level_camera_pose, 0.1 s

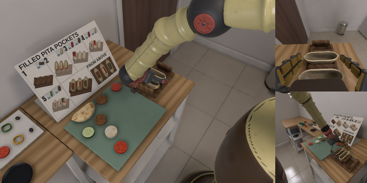R 89 775 742, 45 64 62, 81 0 -58, 132. Camera 1635, 0 78 63, 100 0 0
R522694436545564562581500442132

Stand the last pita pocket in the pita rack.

R522690435545564562581500441132
